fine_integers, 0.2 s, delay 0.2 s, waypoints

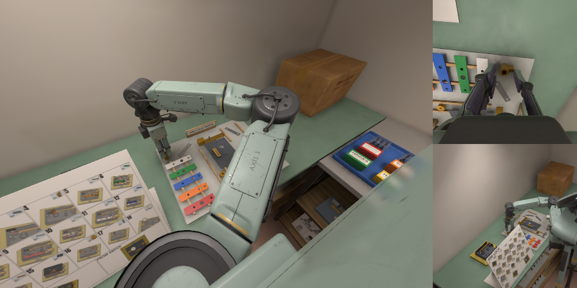R 681 -57 67, 0 0 -100, 99 10 0, 36. Base. Head -30 48. Camera 224 -39 546, 58 -34 -74, -50 -87 0
68109,-5664,6666,20995,23327,-4,3590,0,0,0,-5241,8364

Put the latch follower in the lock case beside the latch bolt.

68108,-5665,5966,21111,23244,65,3293,-4,0,-1,-5238,8363
